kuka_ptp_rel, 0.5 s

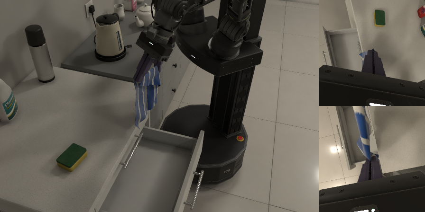R joints -38 52 21 70 -36 62 22, 480 263 1067, 22 22 -95, 71 -71 0, 2. L joints 18 15 5 76 -13 55 7, 626 416 1170, 50 0 -87, 32 -93 19, 2. Torso joints 591. Camera 963 1243 1807, -34 -68 -65, -89 45 0

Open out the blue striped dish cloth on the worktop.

R: GRIP(0.0)
L: GRIP(0.5)
